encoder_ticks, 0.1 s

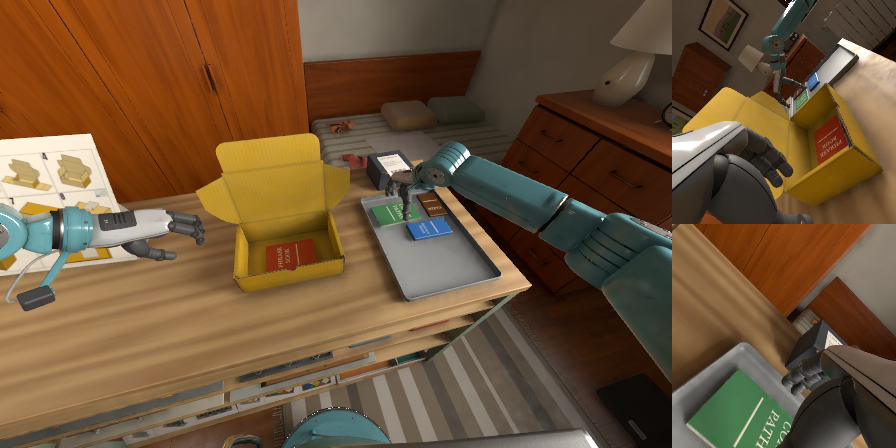R joints 72 37 -68 80 50 -58 31, 640 -216 866, -1 0 -100, 98 21 -1, 90, tips 15 -6 125, 21 100 126, 4 99 126. L joints 16 65 -4 122 90 -57 -36, 450 270 963, 27 -14 -95, -45 86 -26, 42, tips 15 -18 124, 21 -75 125, 4 -75 125. Torso joints 279. Base. Head -4 48. Camera 158 -5 1332, 67 -5 -74, -7 -100 0
2863,2474,1269,2953,2621,1390,2404,90,15,-6,125,21,100,126,4,99,126,2232,2787,2007,3436,3073,1396,1638,42,15,-18,124,21,-75,125,4,-75,125,279,0,0,2048,2003,2596

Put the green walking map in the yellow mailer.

2857,2469,1269,2938,2624,1400,2395,91,15,-6,124,21,99,126,4,99,126,2233,2787,2006,3436,3073,1396,1638,42,15,-18,124,21,-75,125,4,-75,125,279,0,0,2048,2003,2595
